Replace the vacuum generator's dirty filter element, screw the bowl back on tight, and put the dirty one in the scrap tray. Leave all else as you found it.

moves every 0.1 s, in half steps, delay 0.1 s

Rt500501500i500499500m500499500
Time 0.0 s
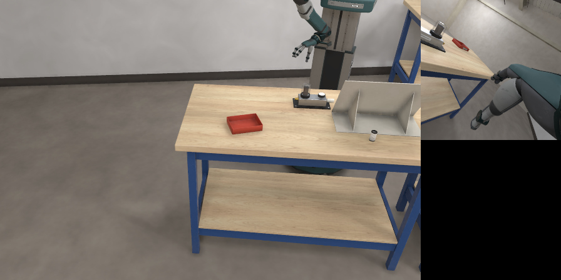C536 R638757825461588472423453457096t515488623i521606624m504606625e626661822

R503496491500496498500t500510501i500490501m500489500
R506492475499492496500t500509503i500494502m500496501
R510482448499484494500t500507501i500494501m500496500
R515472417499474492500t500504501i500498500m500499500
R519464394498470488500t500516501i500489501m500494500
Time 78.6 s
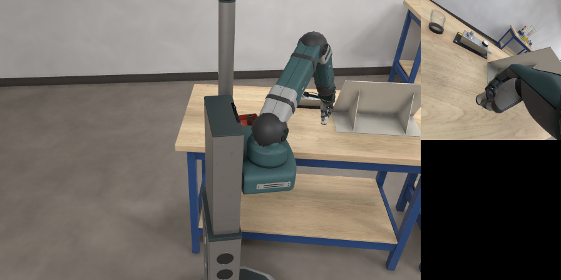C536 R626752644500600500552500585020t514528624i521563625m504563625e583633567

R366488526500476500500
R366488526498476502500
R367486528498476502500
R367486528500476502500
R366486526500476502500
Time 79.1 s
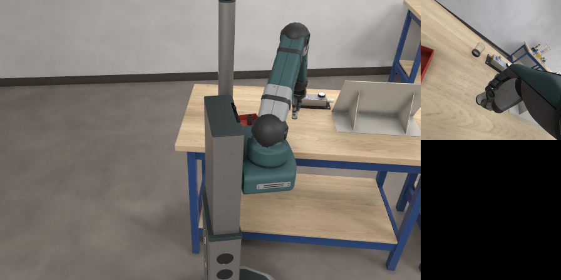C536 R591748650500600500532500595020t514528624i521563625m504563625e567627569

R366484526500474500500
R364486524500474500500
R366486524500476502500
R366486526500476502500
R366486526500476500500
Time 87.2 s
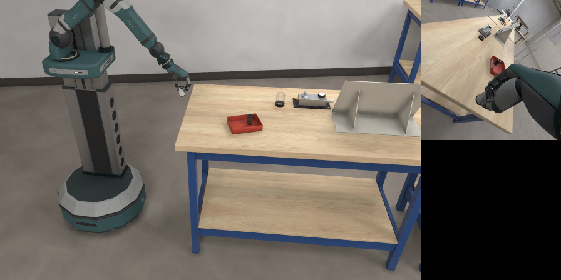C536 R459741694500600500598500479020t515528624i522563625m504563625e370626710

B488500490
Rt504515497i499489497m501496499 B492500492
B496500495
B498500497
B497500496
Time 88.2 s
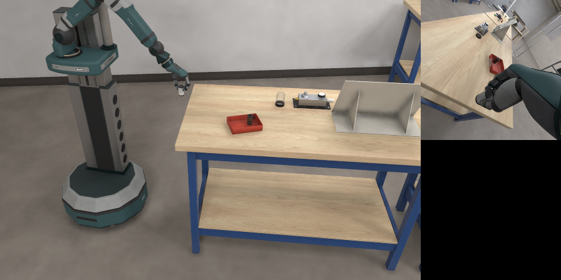C536 R458741695500600500596500473020t516528625i522563626m504563625e370626717

B471501478
R500498500 B466501474
B462501472
R500500500 B459501469
R498500500 B455501465
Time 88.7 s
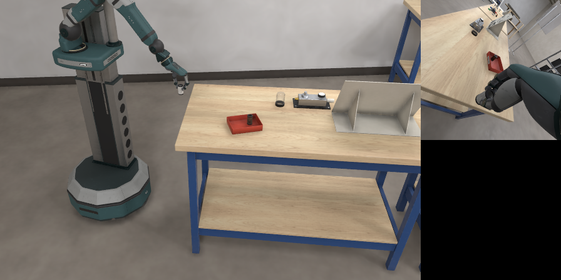C536 R457741699500600500593500463020t516528625i522563626m504563625e372625729

B451502462
B448502458
B445502457
Rt500515496m500497499 B441502454
B439503451
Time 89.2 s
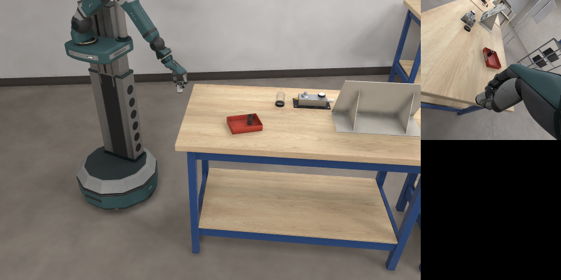C536 R456741704500600500586500449020t516528625i522563626m504563625e377625748

R500500500 B437503449
B434503448
B431504446
B430504445
B428504445
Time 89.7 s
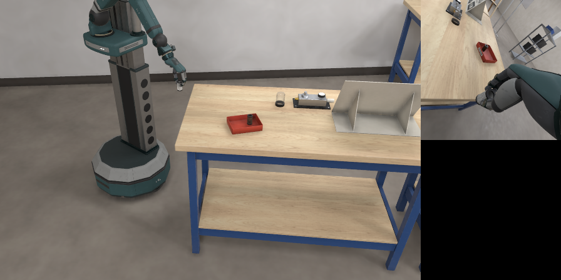C536 R455741710500600500573500432020t514528625i522563626m504564625e387625769

B428504444
B427504442
B426504442
Rt503514496m500496498 B425504441
B425505441
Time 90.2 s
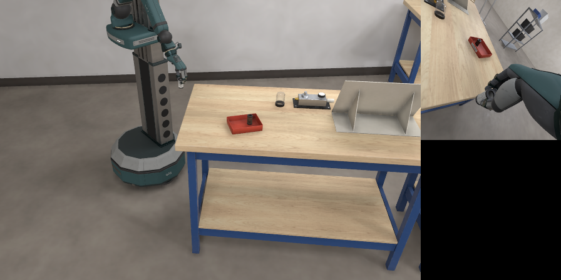C536 R457741718500600500557500418020t514528625i522563626m504564625e403625790

B425505441
B425504443
B426504444
B427505442
B429505443
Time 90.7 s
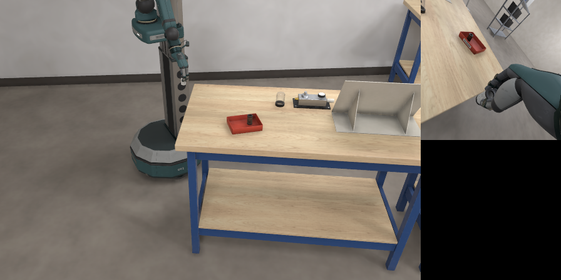C536 R459741724500600500536500407020t515528625i522563626m504563625e423625807

B430504447
B431504449
B433504449
B436503452
B439503455
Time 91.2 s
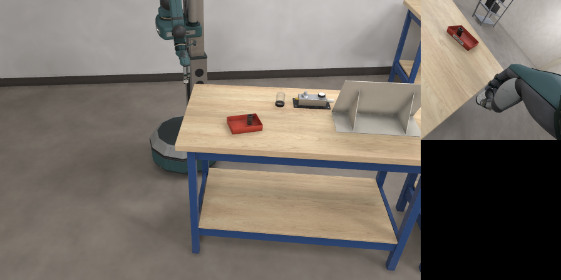C536 R463741730500600500517500401020t515528625i522563626m504563625e445625818

B441503455
B443503458
B447502462
B450502464
B454502466
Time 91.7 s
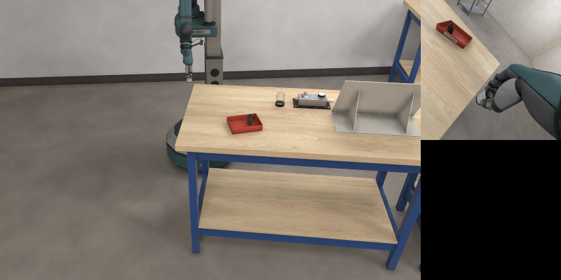C536 R467741733500600500500500400020t515528625i522563626m504563625e464625824

B458501470
R500500500 B461501473
B465501475
B469501478
B473500482
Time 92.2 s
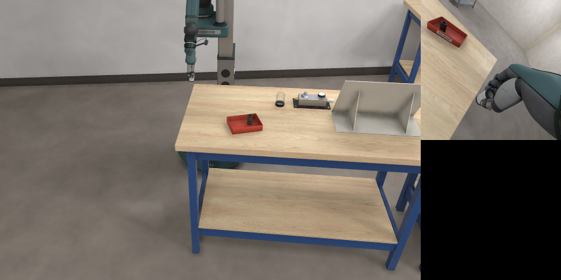C536 R470741735500600500488500401020t515528625i522563626m504563625e478625825

R500498500 B478500486
B483500488
B487500490
R498500500 B491500492
B495500495
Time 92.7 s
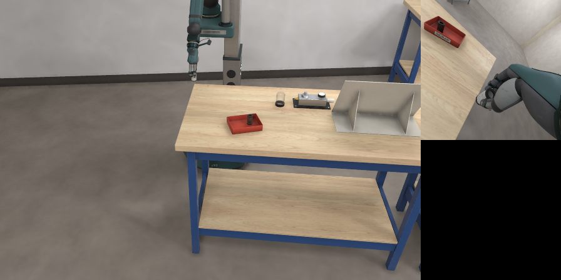C536 R473741736500600500484500401020t515528625i522563626m504563625e484625826

hold
hold
B500500500
B498500500
B492500501
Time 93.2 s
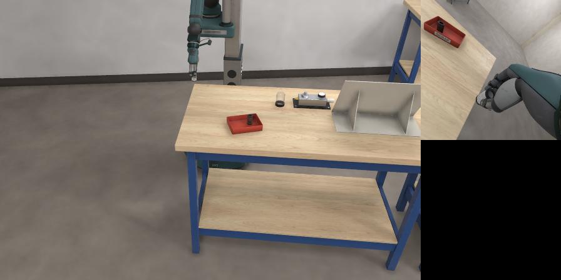C536 R474741736500600500484500401020t515528625i522563626m504563625e485625826

B485500501
B477500503
B470500505
B463500506
B457499506
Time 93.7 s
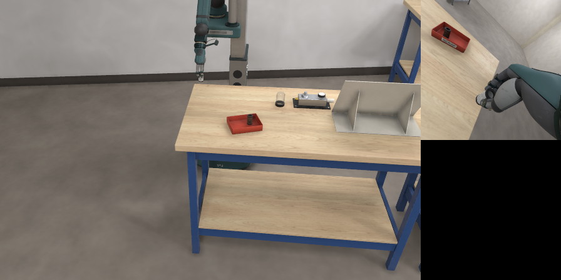C536 R488741734500600500484500401020t515528625i522563626m504563625e498625824

B450499506
B445499505
B440499505
B437499505
B434499504
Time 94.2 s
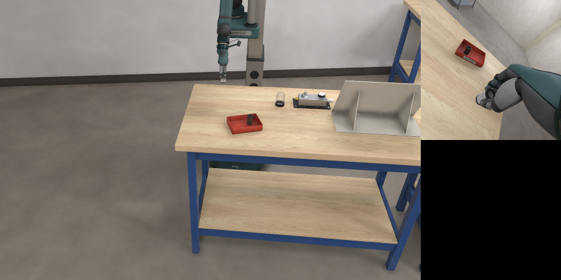C536 R521741730500600500486500401020t515528625i522563626m504563625e530625820

B431500504
B429500504
B429499505
B428499506
B429500504
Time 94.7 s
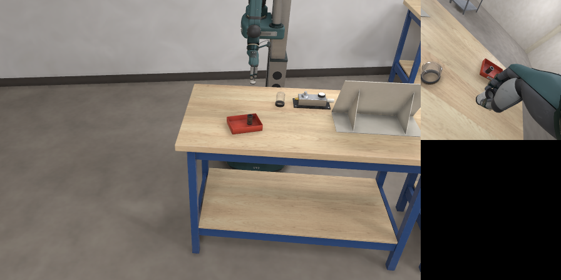C536 R563741726500600500488500401020t515528625i522563626m504563625e570625817

B431500504
B435499505
Rt501515496m501497499 B437499505
B441500503
B447500502
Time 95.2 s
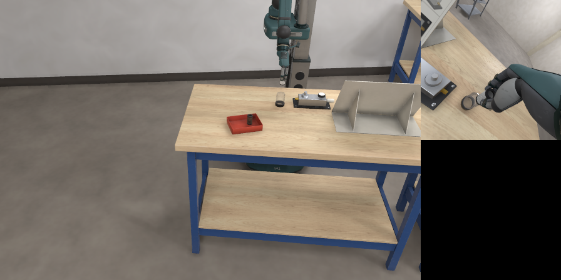C536 R601741724500600500490500401020t515528625i522563626m505564625e606625814

B452500504
B458500504
B464500503
B471500502
B478500502
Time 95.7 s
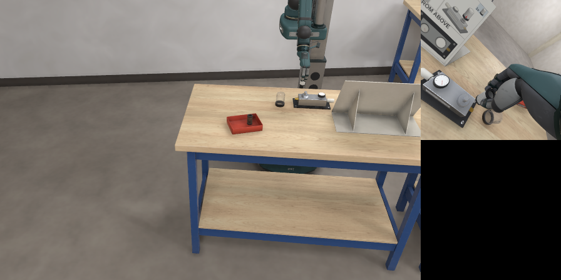C536 R624741722500600500491500400020t515528625i522563626m505564625e628625813

B486500501
hold
hold
hold
hold
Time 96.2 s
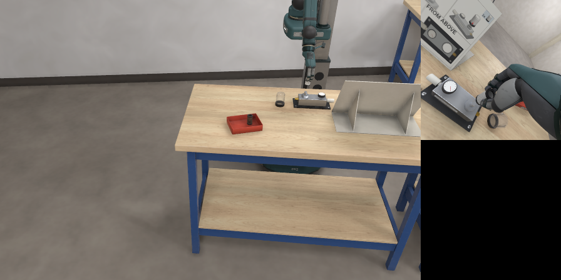C536 R627741722500600500491500400020t515528625i522563626m505564625e632625812

hold
R494514501500506498500
R486528500499510494500
R488536498t503514496
R496534499
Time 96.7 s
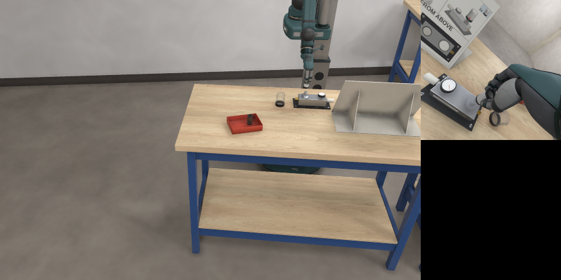C536 R626746722502600500487500401020t515528625i522563626m505564625e631628810

R500520502
R500506502498500500500
R498500502
hold
hold
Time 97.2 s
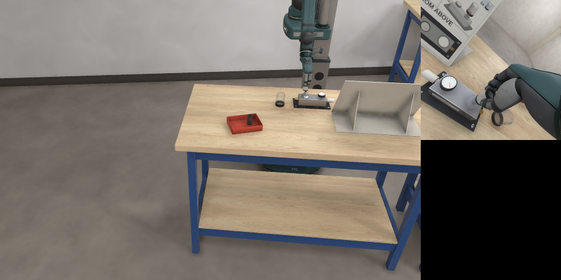C536 R626749722502600499487499401020t515528625i522563626m505564625e631630809

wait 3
R504506501
R506514501
R504514501
R502512500
R500514500
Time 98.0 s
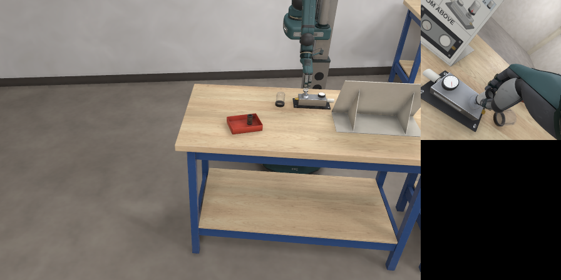C536 R627751722502600499487499401020t515528624i522563626m505564625e631631807

R500518500
R500520500
R500520500
R500512502
R500504502
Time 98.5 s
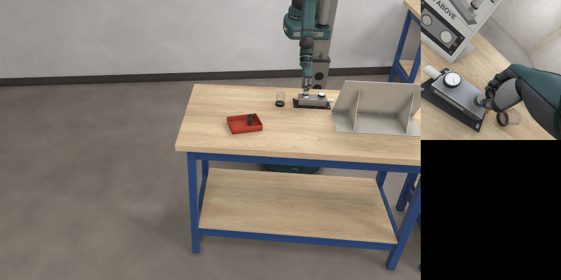C536 R627756722502600499487500401020t515528624i522563626m505564625e631634805

hold
R500500500500500500500
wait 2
Rt501507498i499494498m500498499
Rt500499500i500499500m500499500
Rt500498500i500502500m500502500
R500498500t500497500i500505500m500505500
R500484502t500491500i500513499m500512500
